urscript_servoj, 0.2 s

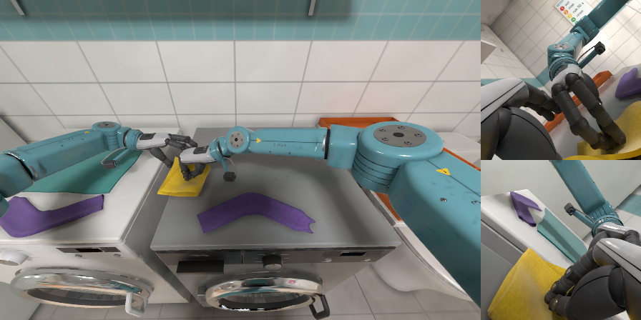R joints 106 5 -104 72 -49 23 138, 562 163 28, 6 37 -93, 15 92 37, 0, tips 13 46 122, 21 48 125, 3 46 124. L joints 98 44 -96 59 -8 72 82, 603 180 65, 2 -65 -76, -1 76 -65, 93, tips 15 8 124, 21 -101 125, 4 -101 125. Torso joints 184. Base. Head 0 40. Camera 208 0 395, 76 0 -65, 0 -100 0
servoj([1.8414, 0.0949, -1.8205, 1.2507, -0.8485, 0.4038, 2.4157]) # right
rq_move(255) # right
set_thumb([0.013, 0.046, 0.122]) # right
set_index([0.021, 0.048, 0.125]) # right
set_middle([0.003, 0.046, 0.124]) # right
servoj([1.7059, 0.7646, -1.6759, 1.0245, -0.1482, 1.2593, 1.4240]) # left
rq_move(8) # left
set_thumb([0.015, 0.008, 0.124]) # left
set_index([0.021, -0.101, 0.125]) # left
set_middle([0.004, -0.101, 0.125]) # left
set_torso([0.184])
set_base([0.000, 0.000, 0.0000])
set_head([-0.0002, 0.7014])

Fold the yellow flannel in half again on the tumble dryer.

servoj([1.8391, 0.0943, -1.8195, 1.2483, -0.8484, 0.4049, 2.4135]) # right
rq_move(254) # right
set_thumb([0.019, 0.072, 0.108]) # right
set_index([0.019, 0.026, 0.113]) # right
set_middle([0.006, 0.037, 0.119]) # right
servoj([1.7183, 0.7373, -1.6947, 0.9734, -0.1658, 1.3022, 1.4489]) # left
rq_move(40) # left
set_thumb([0.015, -0.001, 0.124]) # left
set_index([0.021, -0.092, 0.125]) # left
set_middle([0.004, -0.092, 0.125]) # left
set_head([0.0019, 0.7006])
